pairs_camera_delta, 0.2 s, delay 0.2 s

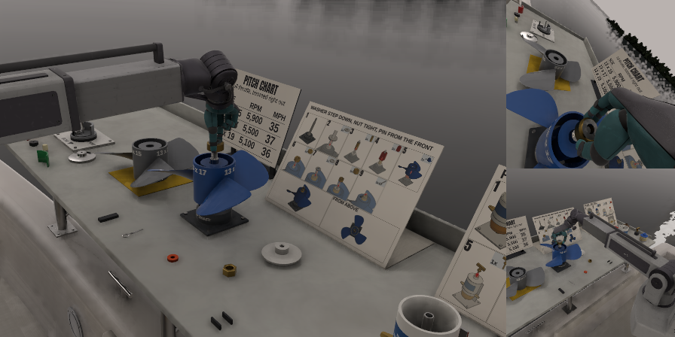R -93 -64 1260, -4 92 40, 3 -39 92, 35, tips 15 17 122, 24 66 123, 6 67 122, -8 28 64, -17 31 57. Base. Camera 1470, 4 -92 -39

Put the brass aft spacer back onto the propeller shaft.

position x=-2 y=+18 z=+8 grip=-15 thumb thumb_x=+1 thumb_y=+14 thumb_z=-3 index index_x=-1 index_y=-8 index_z=-2 middle middle_x=+0 middle_y=-6 middle_z=-2 ring ring_x=+0 ring_y=+0 ring_z=-1 little little_x=+1 little_y=+0 little_z=+1 | base forward=+0 left=+0 turn_left=+0.0
